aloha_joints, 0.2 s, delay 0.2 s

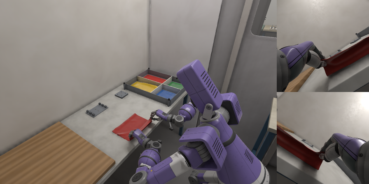R joints 93 50 -100 129 -35 -77 102, 537 -97 864, 76 9 -64, 64 8 77, 0, tips 16 40 123, 20 53 126, 4 51 124, -12 47 122. L joints 86 58 -91 129 -38 -68 102, 542 138 865, 77 -9 -64, -63 7 -77, 0, tips 15 -40 125, 22 -51 126, 3 -48 126, -12 -47 122. Torso joints 335. Base. Camera -38 793 1760, 53 -67 -52, -79 -61 -2
[1.500, 1.008, -1.587, 2.251, -0.661, -1.193, 1.774, 0.00, 0.015, -0.040, 0.125, 0.022, -0.051, 0.126, 0.003, -0.048, 0.126, -0.012, -0.047, 0.122, 1.630, 0.874, -1.740, 2.250, -0.614, -1.344, 1.772, 0.00, 0.016, 0.040, 0.123, 0.020, 0.053, 0.126, 0.004, 0.051, 0.124, -0.012, 0.047, 0.122, 0.335, 0.000, 0.000, 0.000]

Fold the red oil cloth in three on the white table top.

[1.723, 0.978, -1.490, 2.242, -0.048, -1.184, 1.518, 0.00, 0.017, -0.063, 0.116, 0.020, -0.037, 0.120, 0.005, -0.040, 0.122, -0.012, -0.048, 0.122, 1.846, 0.849, -1.631, 2.238, -0.039, -1.304, 1.590, 0.00, 0.017, 0.057, 0.116, 0.020, 0.041, 0.120, 0.004, 0.048, 0.122, -0.012, 0.047, 0.122, 0.334, 0.000, 0.000, 0.000]
